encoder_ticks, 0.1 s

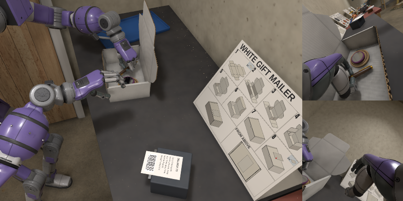R joints 71 41 -64 133 -5 -51 60, 490 29 991, 57 41 -71, 58 41 70, 52, tips 15 13 124, 21 81 125, 4 80 126, -13 81 121. L joints 33 52 -4 111 65 -69 -17, 466 294 836, 0 0 -100, -81 58 0, 1, tips 18 -34 106, 19 -56 108, 7 -44 64, -10 -42 57. Torso joints 404. Base. Camera 718 -569 1615, -11 67 -74, 99 16 0
2855,2511,1323,3567,1993,1473,2732,52,15,13,124,21,81,125,4,80,126,-13,81,121,2420,2643,2008,3315,2789,1268,1854,1,18,-34,106,19,-56,108,7,-44,64,-10,-42,57,404,0,0,2048

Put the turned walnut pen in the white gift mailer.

2855,2511,1323,3566,1993,1474,2732,53,15,13,124,21,81,125,4,80,126,-13,81,121,2411,2634,2000,3302,2778,1285,1842,0,18,-36,104,20,-52,106,7,-44,64,-10,-41,58,404,0,0,2048
